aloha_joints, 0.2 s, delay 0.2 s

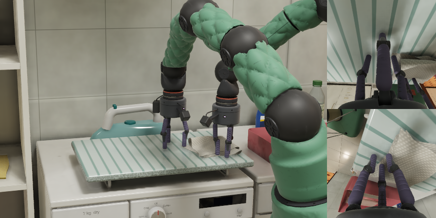R joints -33 46 20 78 -22 48 78, 499 135 78, 0 1 -100, 48 88 1, 26. L joints 6 40 17 69 -25 54 42, 632 257 75, 0 0 -100, 55 -84 0, 61. Torso joints 246. Camera -948 758 592, 93 -28 -24, -28 -96 1
[0.107, 0.706, 0.293, 1.202, -0.435, 0.943, 0.731, 0.60, -0.573, 0.808, 0.352, 1.367, -0.392, 0.839, 1.368, 0.25, 0.246]

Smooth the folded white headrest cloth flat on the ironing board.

[0.106, 0.707, 0.294, 1.203, -0.443, 0.943, 0.734, 0.60, -0.576, 0.803, 0.360, 1.379, -0.393, 0.836, 1.375, 0.25, 0.246]
